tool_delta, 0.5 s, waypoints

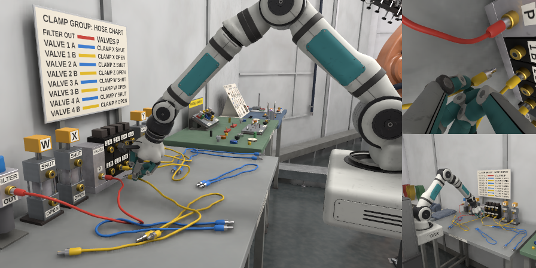R -203 343 926, -41 88 22, 21 -15 97, 14, tips 0 -9 147, -20 7 93, 16 21 146, -5 7 148, 12 4 124. Base. Camera 393, 0 22 98, 100 -1 0

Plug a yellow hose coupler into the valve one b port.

R511505499511504478486t500504497i500500501m500500500r501496497l500500500 B500500500
